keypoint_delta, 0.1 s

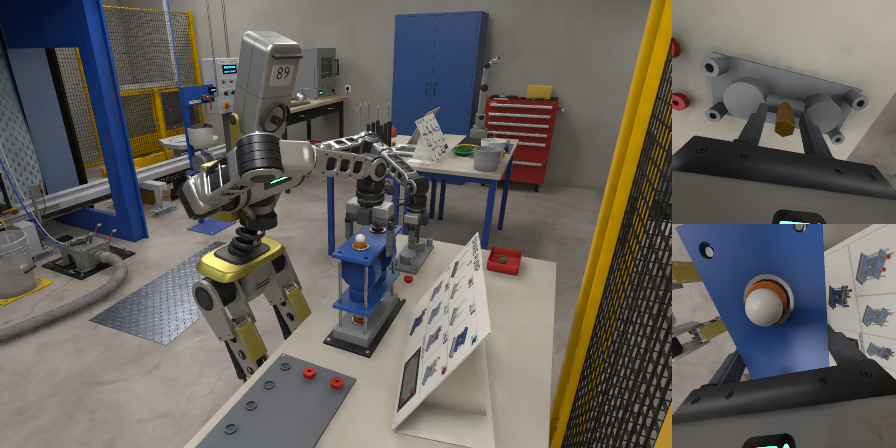R 80 469 969, 0 100 0, 89 0 -45, 96. L 267 635 1344, 0 100 0, 45 0 89, 45. Base. Camera 696, 0 39 92, 100 1 0

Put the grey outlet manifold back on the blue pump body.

R500501500509500496491500504 L500500500 B500500500
